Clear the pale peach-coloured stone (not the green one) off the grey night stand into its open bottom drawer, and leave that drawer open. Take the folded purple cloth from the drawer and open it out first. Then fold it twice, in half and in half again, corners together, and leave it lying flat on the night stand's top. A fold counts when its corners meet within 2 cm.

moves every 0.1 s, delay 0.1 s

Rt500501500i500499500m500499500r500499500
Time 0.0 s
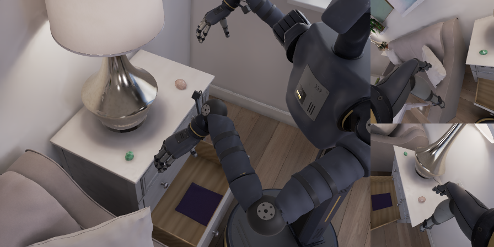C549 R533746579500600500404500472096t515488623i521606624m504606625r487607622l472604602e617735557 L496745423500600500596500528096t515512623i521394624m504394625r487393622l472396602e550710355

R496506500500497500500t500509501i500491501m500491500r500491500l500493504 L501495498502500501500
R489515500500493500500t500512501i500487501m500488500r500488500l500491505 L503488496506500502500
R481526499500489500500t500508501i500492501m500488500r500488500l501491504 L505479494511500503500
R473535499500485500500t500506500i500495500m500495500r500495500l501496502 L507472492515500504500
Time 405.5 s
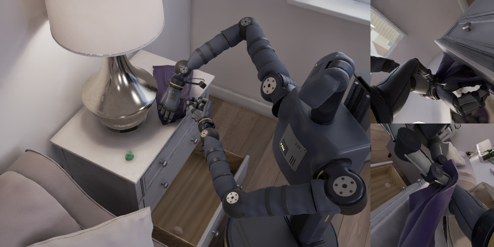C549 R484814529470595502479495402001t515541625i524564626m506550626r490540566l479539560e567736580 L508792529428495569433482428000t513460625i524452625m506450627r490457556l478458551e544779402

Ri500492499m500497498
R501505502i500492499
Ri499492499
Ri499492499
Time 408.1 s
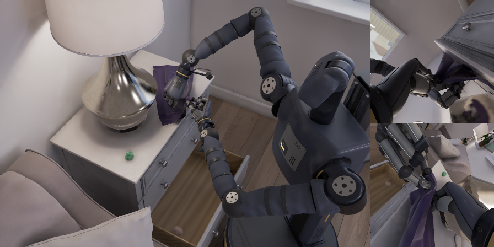C549 R490804537475596508461497408000t515556621i524549624m505539620r490543556l478542551e576724579 L508792530428495569433482428000t513460625i524452625m506450627r490457556l478458551e544779402

R505488512500510498500r500498506l501498505
R504488513500510498500t500487504i499502501r500498507l501498506
R503487515500510498500t500491502i499499499m500508504
R501485517500510498500t499490503m500509505r500499503
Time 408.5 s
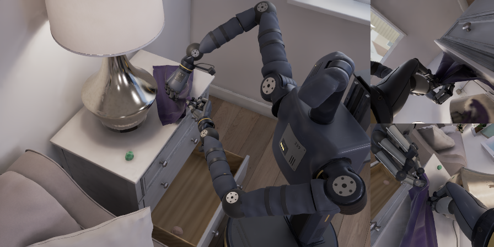C549 R492799543479597511447498415000t516554621i525551626m505541620r490541562l479539556e580717578 L508792530428495569433482428000t513461625i524452625m506450627r490457556l478458551e544779402

R499485519500510498500t499491502i501500500l500500501
R499487517500509498500t499492502m499508505
R499490513500507499500r500500499l500500499
R500494507t498492502r500501498
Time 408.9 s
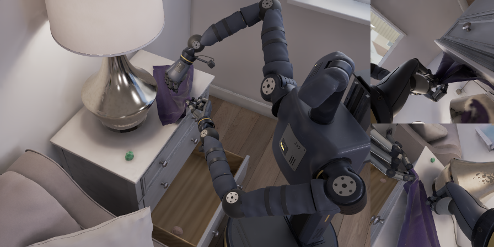C549 R492792551484598513436500423000t516554620i526550625m505541620r490540564l479539558e583711575 L508792530428495569433482428000t513461625i524452625m506450627r490457556l478458551e544779402

R500498502500501500500l500501498
Rt498492502m499508505r500500498
R500500500i501501501
R500500499t497492502i502502501m498509505r500500499
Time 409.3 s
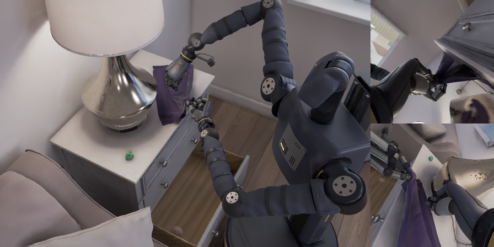C549 R492792552484598514434500425000t515553620i526549625m505541620r490541562l478540556e584710575 L508792530428495569433482428000t513461625i524452625m506450627r490457556l478458551e544779402

R501501496500497500500t497484503i503509502m498516506r500500501
R501502492500493500500t497469504i503521504m498528507r500500502l500500502
R501503489500490501500t497464503i502529503m498536506
R501503488500489501500t498470501i500525500m500522501r500500502
